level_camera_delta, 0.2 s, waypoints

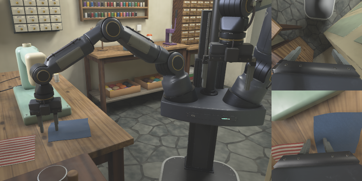R -343 444 787, 0 100 0, 96 0 26, 44. L 266 215 639, 0 100 0, 97 0 -23, 110. Camera 463, 0 34 94, 100 0 0

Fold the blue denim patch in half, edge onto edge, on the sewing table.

R502504497500500500500 L500500500500500500500
